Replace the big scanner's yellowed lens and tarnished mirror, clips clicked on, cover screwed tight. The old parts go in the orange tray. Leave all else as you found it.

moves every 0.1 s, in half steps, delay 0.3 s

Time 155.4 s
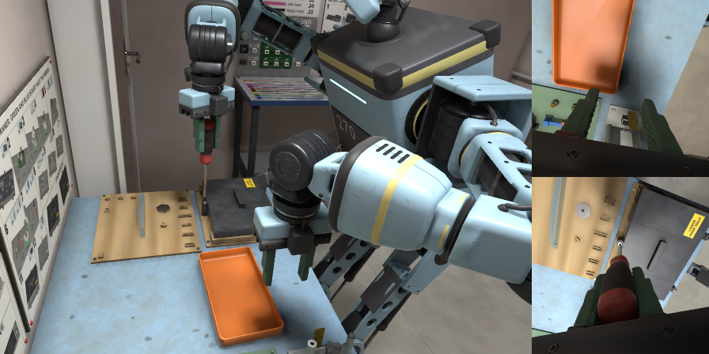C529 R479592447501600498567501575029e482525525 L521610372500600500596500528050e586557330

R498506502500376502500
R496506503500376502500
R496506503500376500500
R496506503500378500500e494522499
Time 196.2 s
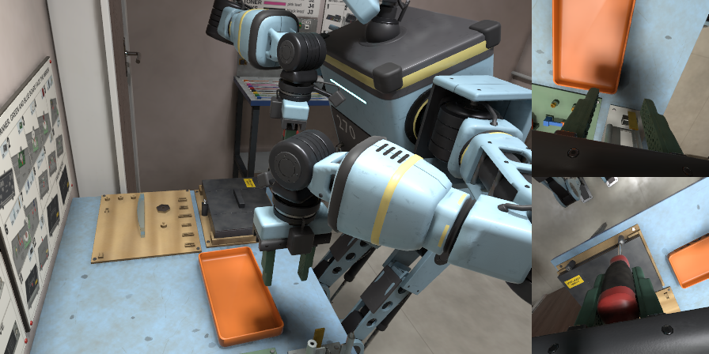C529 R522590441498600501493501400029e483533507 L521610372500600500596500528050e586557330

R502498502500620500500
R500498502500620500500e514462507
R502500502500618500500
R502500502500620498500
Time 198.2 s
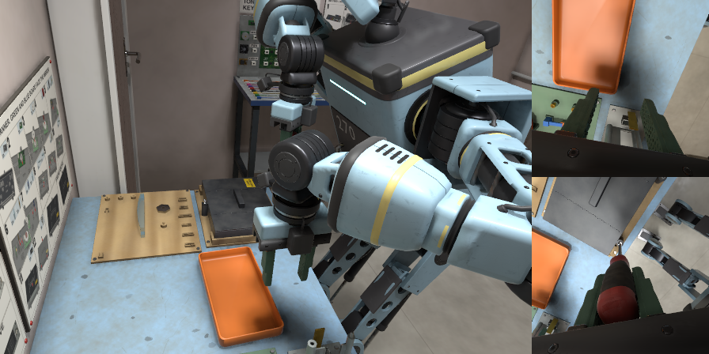C529 R523592441500600499544501590029e502501509 L521610372500600500596500528050e586557330

R496506503500376502500
R496506503502376502500
R495506503502376500500
R495506503502376500500e479540498
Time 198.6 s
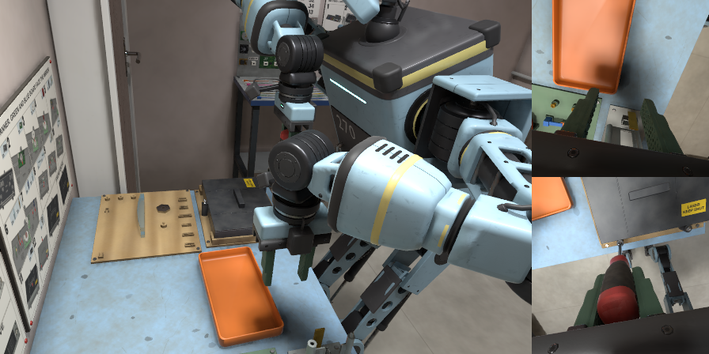C529 R523591442501600499460501592029e492512510 L521610372500600500596500528050e586557330

R496506503500378502500
R496506503500376502500
R496506501502378502500
R496506501502378502500e489532494
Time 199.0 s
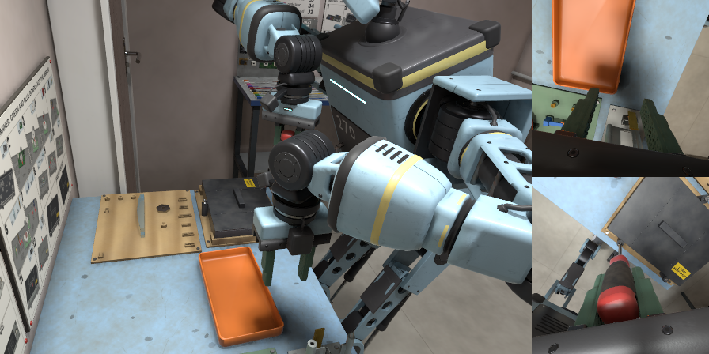C529 R523591442501600501403501526029e487521510 L521610372500600500596500528050e586557330

R496506501502376502500
R496506501502376502500
R498506500502378502500
R498506500502378502500e493528495
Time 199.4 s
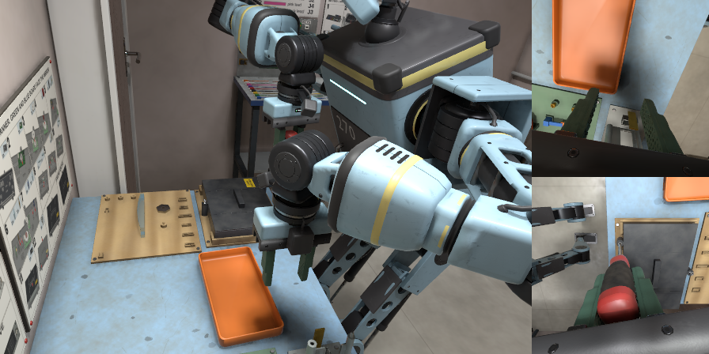C529 R522591442500600501419500441029e484528509 L521610372500600500596500528050e586557330

R498506500502380502500e497518495
R500506500502384502500e499508496
R500506500502384502500
R500508500502380502500
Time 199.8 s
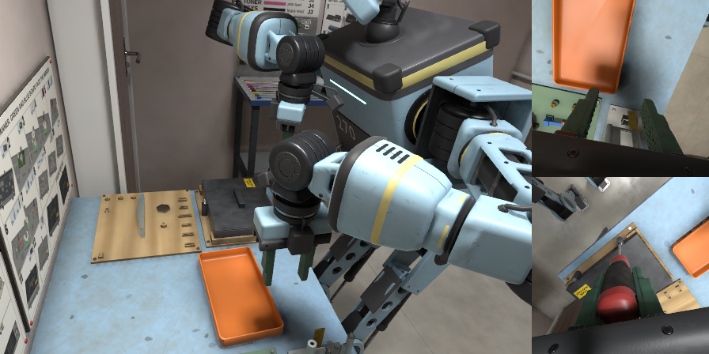C529 R522591441498600500495500400029e483534508 L521610372500600500596500528050e586557330

R500508502502378502500
R500506502502380502500e495524497
R500500502502416502500
R498492502502466502500
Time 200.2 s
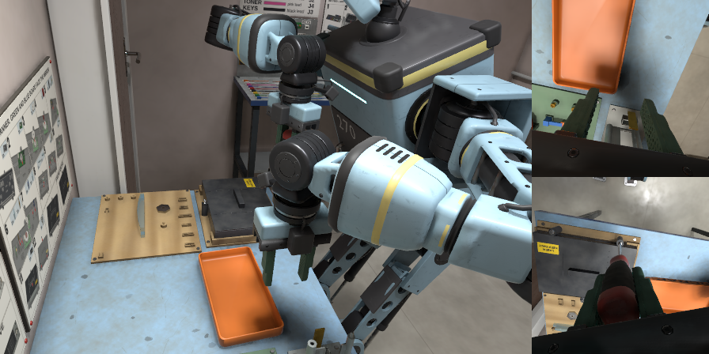C529 R523591441498600499572500430029e482537507 L521610372500600500596500528050e586557330

R498488502502530502500
R496492503502586500500
R498498500500614498500
R496500501500620498500e507472503
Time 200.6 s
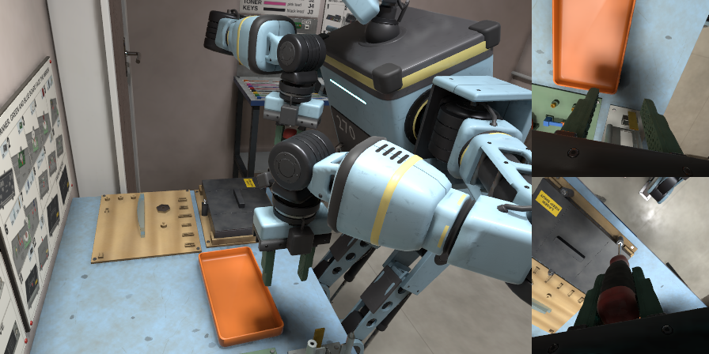C529 R523590441498600498595501468029e481540507 L521610372500600500596500528050e586557330

R498498500500616500500
R498498502500612500500e504488499
R500500502500614498500
R498500502500618498500
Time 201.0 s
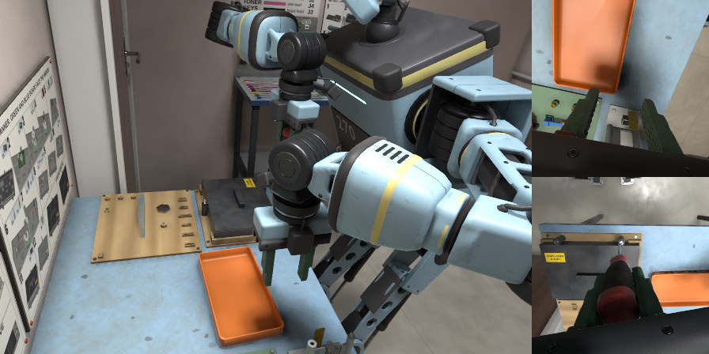C529 R522590441498600501541501409029e482535507 L521610372500600500596500528050e586557330

R498500502500620500500
R500500502500620500500e509468506
R502500502500618498500
R502498502498618498500
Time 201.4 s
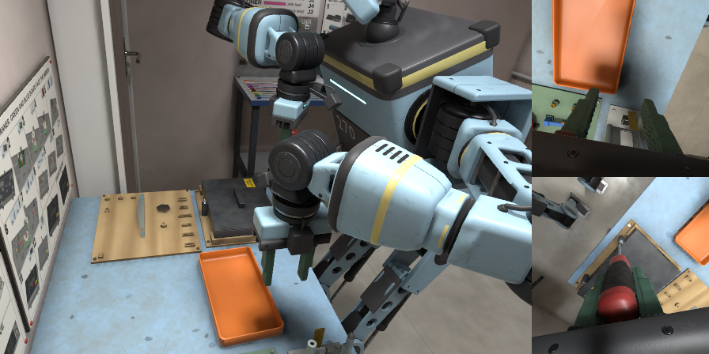C529 R522590442499600502458501409029e483532508 L521610372500600500596500528050e586557330

R502498502500620500500e513466505
R502498502500620500500
R504500499500620498500e518460506
R504500501500620498500
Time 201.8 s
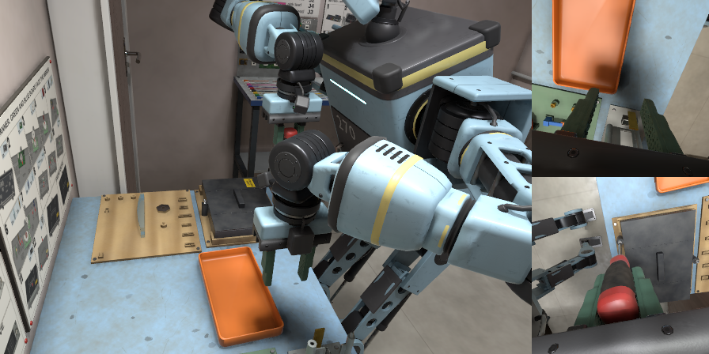C529 R522590442501600502403501476029e485525509 L521610372500600500596500528050e586557330

R502498500500622498500
R502498500500622500500
R504498497500618500500
R504500497500618498500e535454499
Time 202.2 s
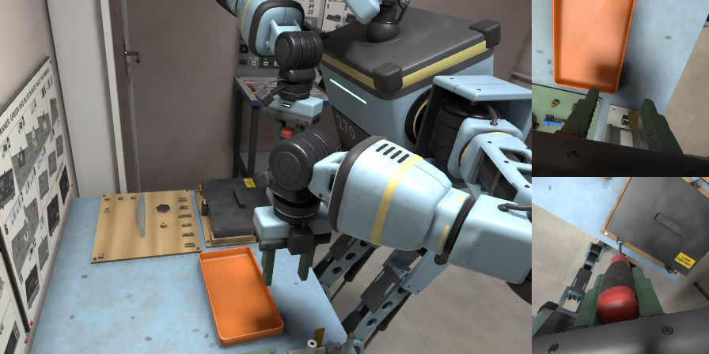C529 R523590442502600501420501561029e489517510 L521610372500600500596500528050e586557330

R502506498500622498500
R499514496500620498500
R500514498500590498500
R500506500500542500500
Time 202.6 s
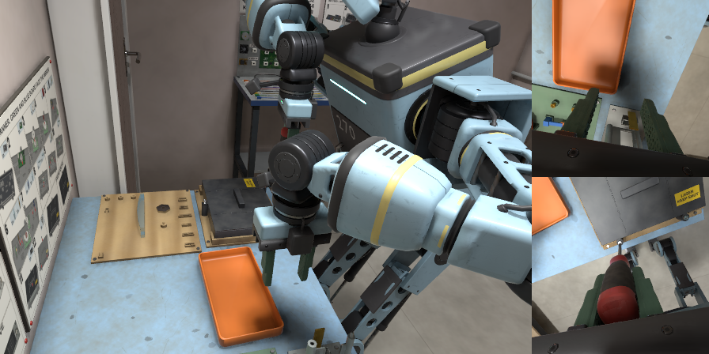C529 R523590442501600499497501600029e495508510 L521611372500600500596500528050e586557330

hold
hold
R500506502500448500500e464538504
R498506502500400502500
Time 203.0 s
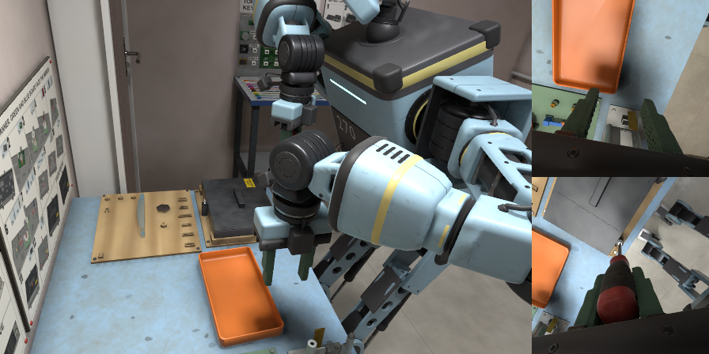C529 R523591442500600498548501588029e501502509 L521610372500600500596500528050e586557330

R497506505500380500500
R497506505502378500500
R496506503500376502500
R496506503502376502500
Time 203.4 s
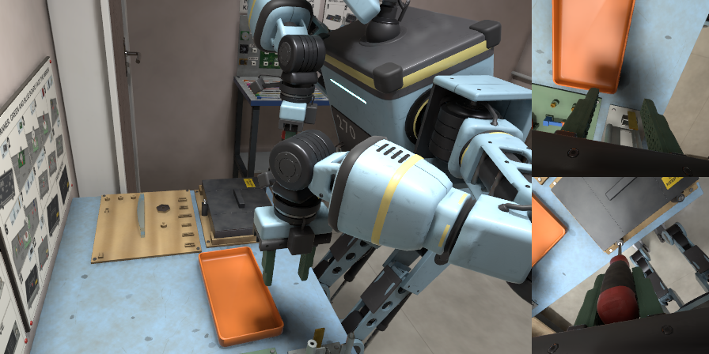C529 R523591442501600499504501600029e496507509 L521610372500600500596500528050e586557330

R496506503502376500500
R496506503502378500500
R496506503502378500500e483536497
R496506503502376502500
